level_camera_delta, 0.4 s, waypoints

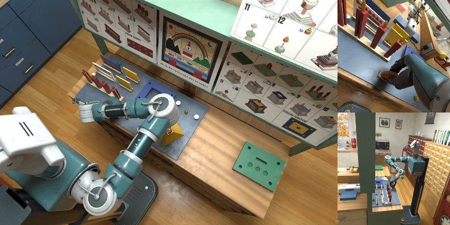R -318 966 426, -1 100 0, 53 0 85, 6, tips 15 34 124, 24 54 125, 6 54 125, -10 40 59, -21 40 54. Base. Camera 1027, -4 92 39, 100 5 0

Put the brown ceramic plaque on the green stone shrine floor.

R504480499500500500494t501511496i499495498m500493498r500501499l500501498 B500500500
